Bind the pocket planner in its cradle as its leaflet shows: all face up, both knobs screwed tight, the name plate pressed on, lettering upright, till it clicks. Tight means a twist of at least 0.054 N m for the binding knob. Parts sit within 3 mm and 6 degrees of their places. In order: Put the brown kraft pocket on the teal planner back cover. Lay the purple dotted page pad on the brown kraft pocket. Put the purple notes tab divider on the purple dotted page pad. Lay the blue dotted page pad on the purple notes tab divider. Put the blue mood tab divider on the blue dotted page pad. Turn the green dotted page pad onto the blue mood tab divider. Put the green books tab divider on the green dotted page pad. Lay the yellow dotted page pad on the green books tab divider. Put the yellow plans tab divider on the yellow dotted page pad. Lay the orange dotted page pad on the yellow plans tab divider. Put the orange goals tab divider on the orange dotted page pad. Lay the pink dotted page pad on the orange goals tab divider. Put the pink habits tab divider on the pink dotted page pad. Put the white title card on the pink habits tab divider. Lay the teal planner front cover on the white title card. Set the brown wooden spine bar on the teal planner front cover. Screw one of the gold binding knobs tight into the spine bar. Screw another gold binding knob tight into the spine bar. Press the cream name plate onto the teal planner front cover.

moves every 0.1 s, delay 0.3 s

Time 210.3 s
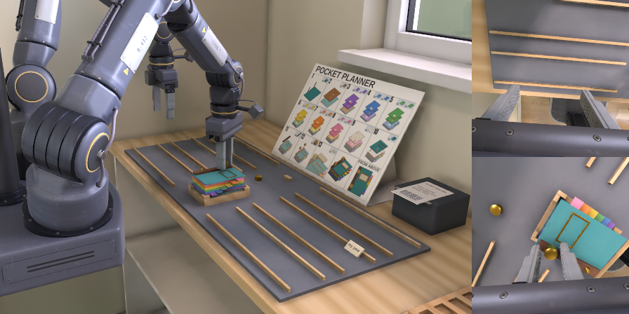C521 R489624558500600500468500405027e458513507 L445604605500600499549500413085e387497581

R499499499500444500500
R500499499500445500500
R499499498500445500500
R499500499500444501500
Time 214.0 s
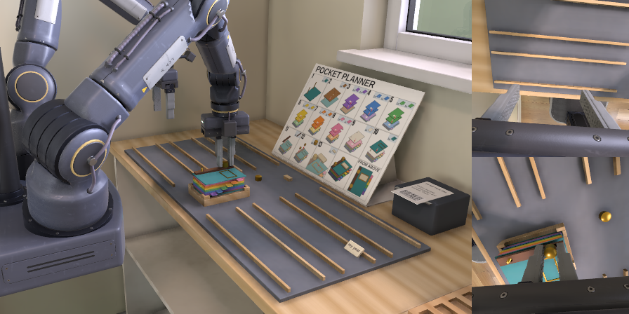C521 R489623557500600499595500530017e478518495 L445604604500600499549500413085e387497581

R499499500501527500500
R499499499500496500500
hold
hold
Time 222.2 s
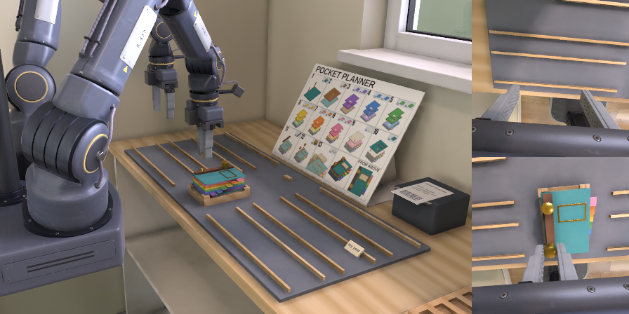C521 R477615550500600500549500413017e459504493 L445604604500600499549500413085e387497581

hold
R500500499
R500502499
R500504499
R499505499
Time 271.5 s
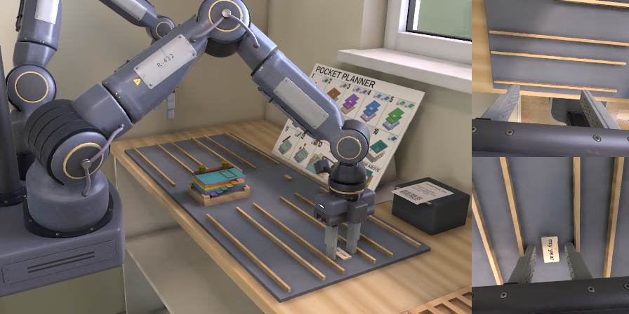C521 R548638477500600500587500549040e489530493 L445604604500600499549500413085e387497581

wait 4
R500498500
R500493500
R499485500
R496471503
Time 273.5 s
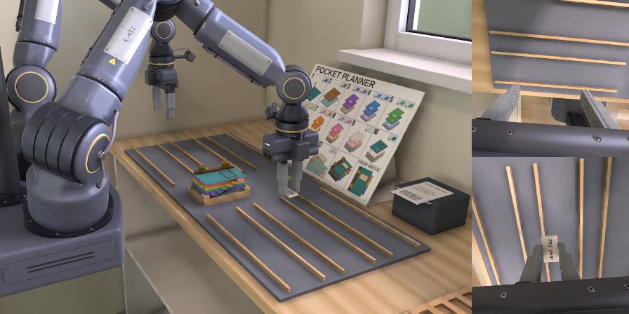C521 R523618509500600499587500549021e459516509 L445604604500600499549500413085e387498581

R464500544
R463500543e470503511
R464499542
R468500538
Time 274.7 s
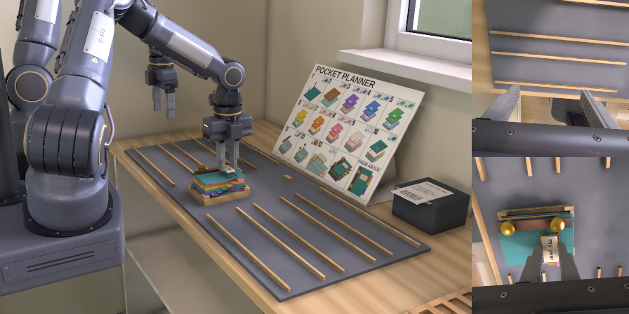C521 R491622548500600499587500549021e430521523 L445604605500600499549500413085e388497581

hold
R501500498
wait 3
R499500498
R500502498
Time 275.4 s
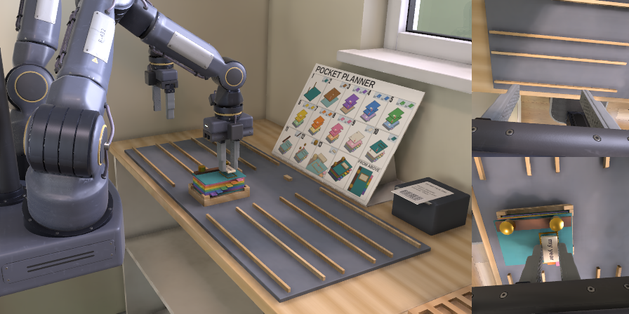C521 R491622548500600499587500549021e430521523 L445604605500600499549500413085e387497581

R500503498
R500504498500499500500
R499503498
R499503498
R499502499
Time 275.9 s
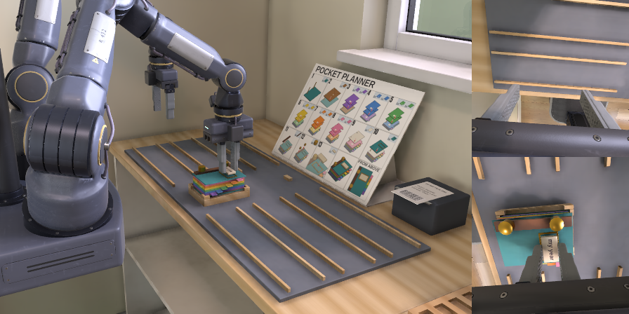C521 R491623547500600499587500549021e430521523 L445604605500600499549500413085e387497581

R500502499
R500502499
R500503499
R500503499
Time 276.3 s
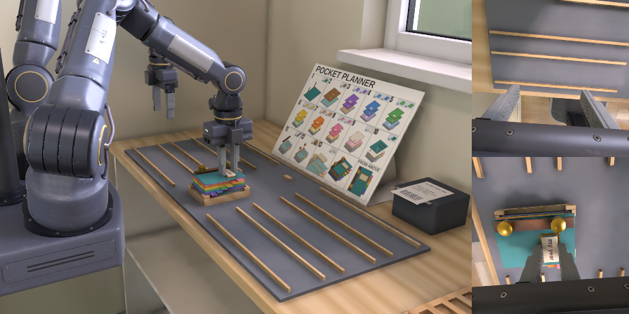C521 R491624547500600499587500550021e430522523 L445604605500600499549500413085e387497581

R500504499
R500505499
R500499499
hold
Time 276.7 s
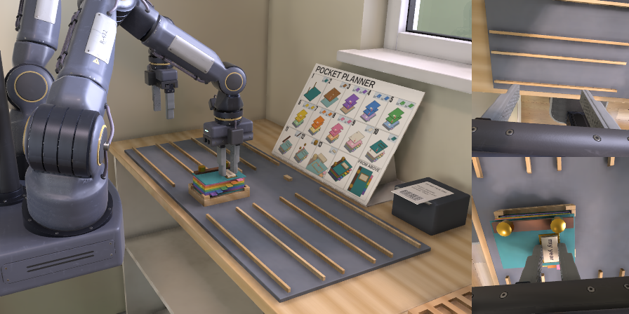C521 R491624547500600500587500550021e431522524 L445604604500600499549500413085e388497581

hold
hold
hold
hold
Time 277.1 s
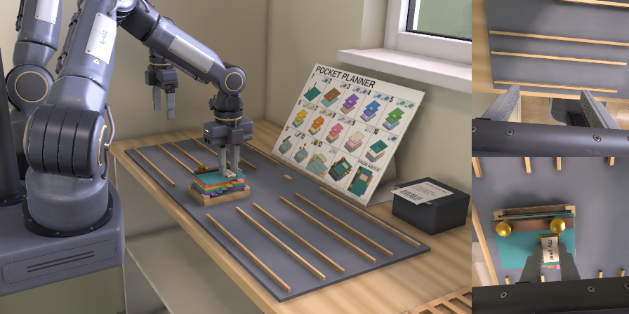C521 R491624547500600499587500550021e431522524 L445604605500600499549500413085e388497581

R499500499501500500515
R499500499501500500510
hold
hold
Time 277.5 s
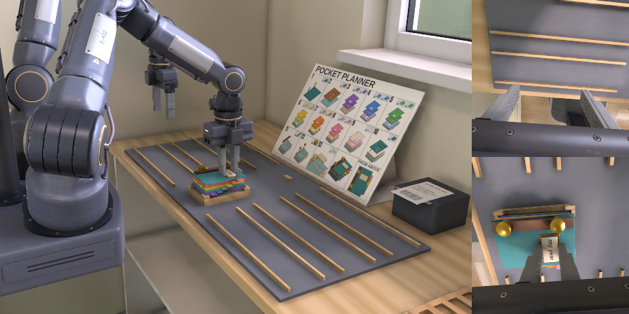C521 R491624547500600499587500550021e431522524 L445604605500600499549500413085e387497581

hold
hold
hold
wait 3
R500499498
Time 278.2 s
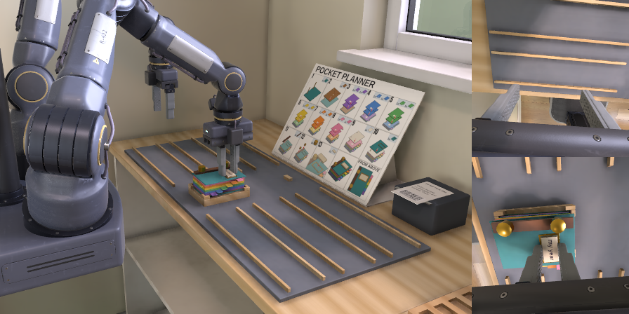C521 R491624547500600500587500550023e430522523 L445604605500600499549500413085e388497581

hold
hold
hold
R500494499
R500487499
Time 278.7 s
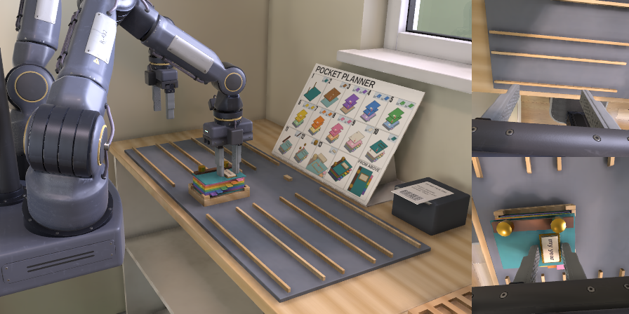C521 R491625547500600500587500550031e431522523 L445604605500600499549500413085e387497581

R499475498
R498466496500500500529
R494459488
R490458479
R487460471
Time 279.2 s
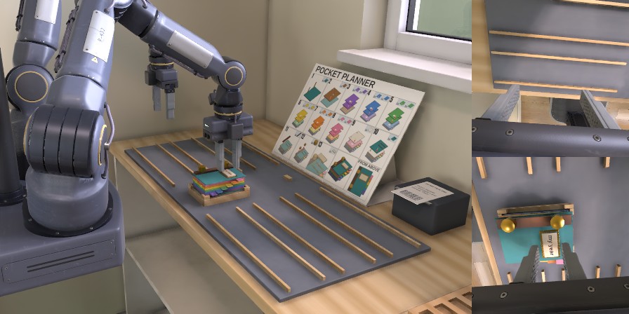C521 R491621547500600500587500550031e429519522 L445604605500600499549500413085e387497581

R486463468
R486467469
R487471472
R490479479
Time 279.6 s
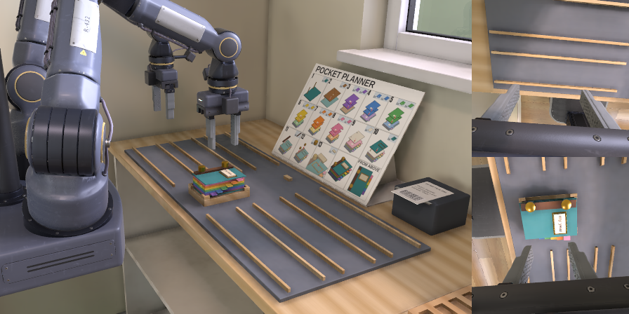C521 R488603540500600500587499550056e422510512 L445604604500600499549500413085e387497581

R493487486
R497494494
hold
hold
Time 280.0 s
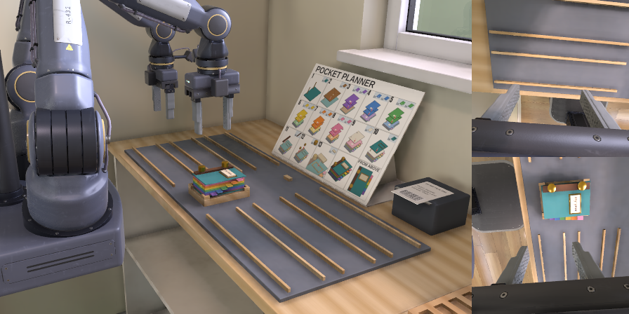C521 R483591529500600501587499550060e416502501 L445604604500600499549500413085e388497581

hold
hold
hold
hold
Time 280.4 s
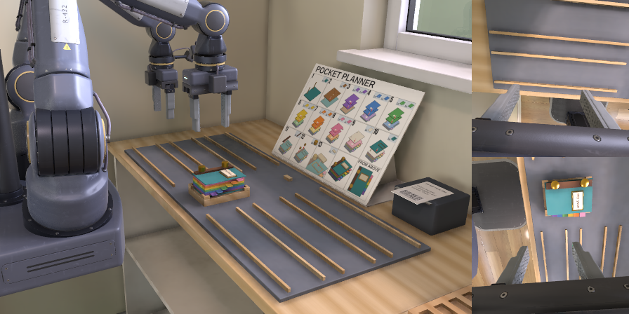C521 R482589528500600500587500550060e415501500 L445604605500600499549500413085e388497581

hold
hold
hold
hold
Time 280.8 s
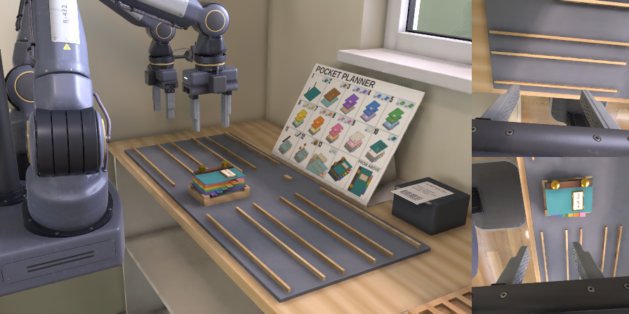C521 R482589528500600500587500550060e415501500 L445604605500600499549500413085e388497581

hold
hold
hold
hold
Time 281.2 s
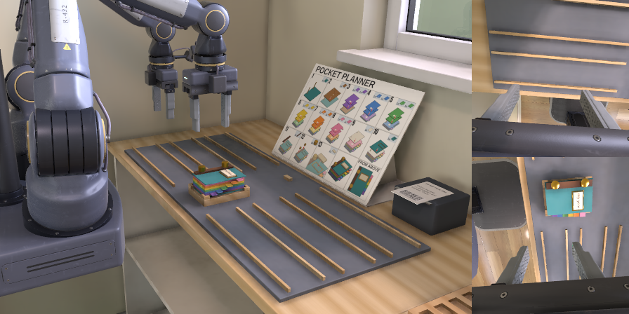C521 R482589528500600500587500550060e415501500 L445604605500600499549500413085e388497581

done
